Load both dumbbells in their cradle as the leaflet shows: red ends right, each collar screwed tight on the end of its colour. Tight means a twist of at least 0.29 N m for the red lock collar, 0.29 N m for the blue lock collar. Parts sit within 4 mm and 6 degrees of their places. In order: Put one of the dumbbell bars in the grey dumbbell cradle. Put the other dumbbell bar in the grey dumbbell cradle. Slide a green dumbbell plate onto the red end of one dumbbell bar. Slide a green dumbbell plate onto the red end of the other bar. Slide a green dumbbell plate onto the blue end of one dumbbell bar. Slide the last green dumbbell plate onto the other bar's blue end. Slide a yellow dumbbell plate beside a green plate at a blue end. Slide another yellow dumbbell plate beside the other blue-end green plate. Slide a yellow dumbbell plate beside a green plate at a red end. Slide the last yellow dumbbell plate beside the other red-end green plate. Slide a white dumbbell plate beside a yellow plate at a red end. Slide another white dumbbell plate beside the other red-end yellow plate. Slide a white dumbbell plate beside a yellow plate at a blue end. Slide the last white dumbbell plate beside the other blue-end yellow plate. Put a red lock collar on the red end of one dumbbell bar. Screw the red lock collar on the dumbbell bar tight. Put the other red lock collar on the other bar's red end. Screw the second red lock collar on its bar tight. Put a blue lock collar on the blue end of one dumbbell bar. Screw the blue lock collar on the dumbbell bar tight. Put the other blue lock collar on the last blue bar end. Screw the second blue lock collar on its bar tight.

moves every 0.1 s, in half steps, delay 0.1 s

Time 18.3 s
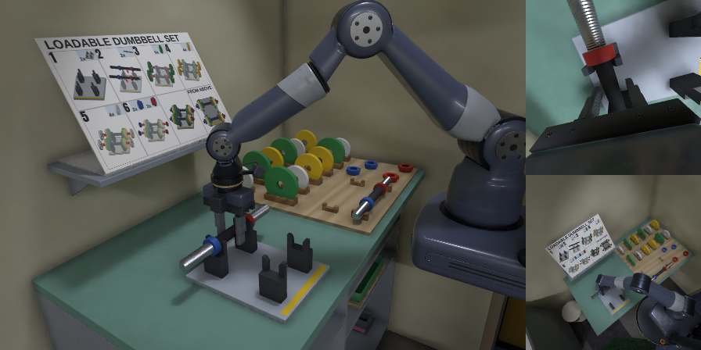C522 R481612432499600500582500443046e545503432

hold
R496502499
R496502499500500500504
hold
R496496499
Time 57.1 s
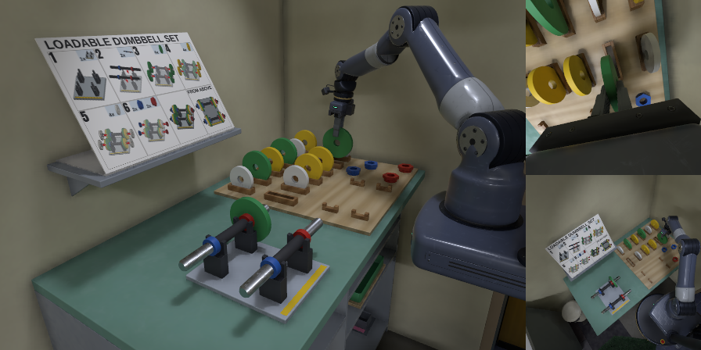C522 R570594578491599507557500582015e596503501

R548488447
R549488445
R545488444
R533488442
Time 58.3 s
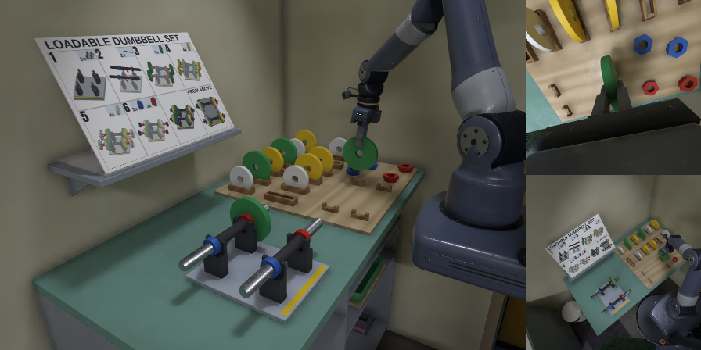C522 R578591534490599508557499582015e603477472

R458498413
R456498413
R456498415
R458498413
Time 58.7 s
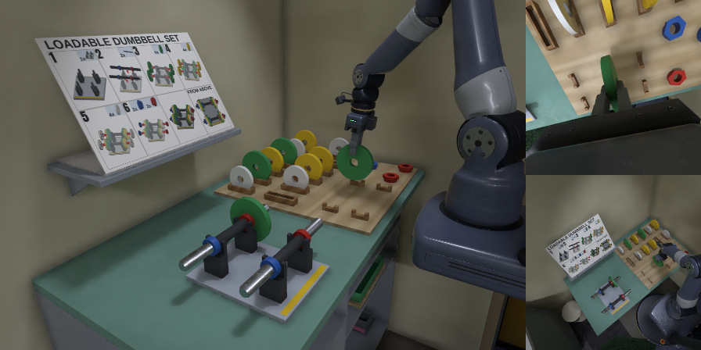C522 R569591515490599507557499582015e601473461

R458498413
R456500413
R456500415
R460502415
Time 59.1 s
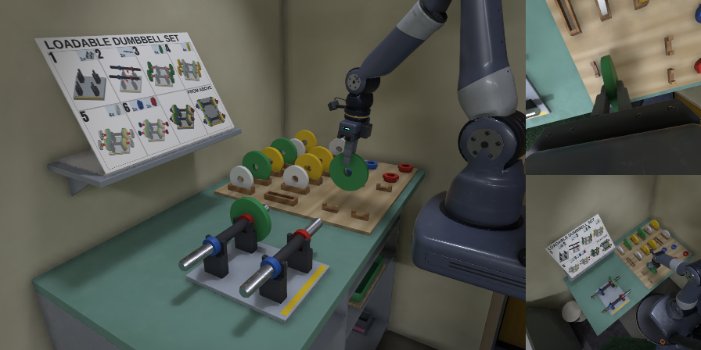C522 R560592496490599507557499582015e600470452

R461504419
R461506423
R462506428
R463508436
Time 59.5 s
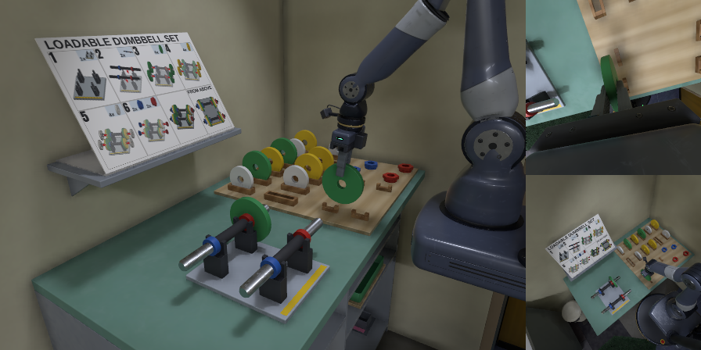C522 R552593478490599507557499582015e598470446

R466514440
R466516442
R468514445
R468514445
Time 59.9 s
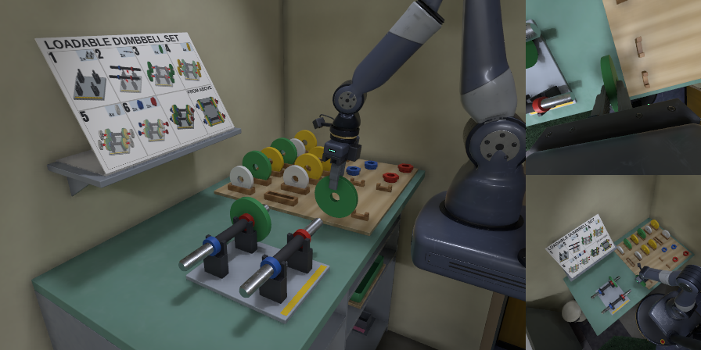C522 R546597465490599507557499582015e593470442

R470516447
R471512453
R474508460
R475504466
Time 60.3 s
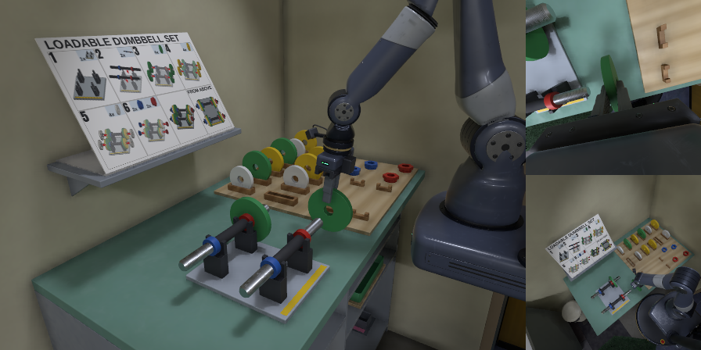C522 R540600454490599507557500582015e587472439

R480502473
R483500477
R485498482
R486498484
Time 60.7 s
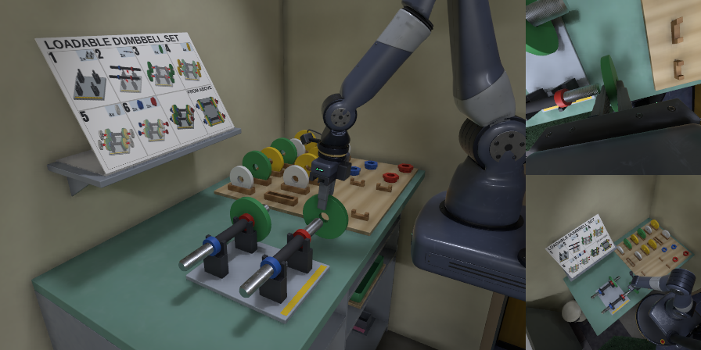C522 R536601449490599507557500582015e584473437

R490498488
R493496493
R493496495
R495496495500500502500
